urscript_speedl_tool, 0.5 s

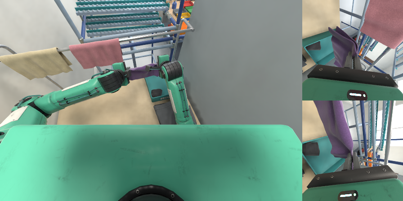R 46 436 482, -21 54 81, -14 -84 53, 5. L -134 438 437, 16 51 85, -13 -84 53, 5. Base. Head 0 62. Camera 830, 0 88 47, 100 0 0

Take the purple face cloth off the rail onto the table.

speedl(in_tool([0.095, -0.116, 0.077, 0.07, 0.00, 0.00]), a=5) # right
rq_move(246) # right
speedl(in_tool([0.117, -0.115, 0.035, 0.06, 0.00, -0.03]), a=5) # left
rq_move(255) # left
set_base([0.000, 0.000, 0.000])
set_head([0.00, 0.00])
